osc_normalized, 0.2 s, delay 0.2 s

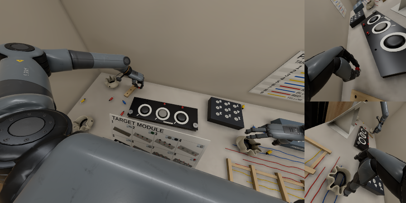R 391 -469 133, 0 0 -100, 8 100 0, 96, tips 17 -13 122, 29 102 125, 6 107 125, -13 40 67. L 563 258 94, 0 1 -100, -35 94 0, 0, tips 16 -34 123, 24 -56 125, 6 -45 63, -14 -43 56. Base. Head 17 57. Camera 117 21 666, 52 16 -84, 29 -96 0

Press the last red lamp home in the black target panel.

[0.000, 0.000, 0.000, 0.000, 0.000, 0.000, -1.00, 0.000, 0.000, 0.000, 0.000, 0.000, 0.000, 0.000, 0.000, 0.000, 0.000, 0.000, 0.000, -0.145, -0.185, 0.009, -0.009, -0.007, -0.035, 0.99, 0.000, 0.000, 0.000, 0.000, 0.000, 0.000, 0.000, 0.000, 0.000, 0.000, 0.000, 0.000, 0.000, 0.000, 0.000, 0.000, 0.000]
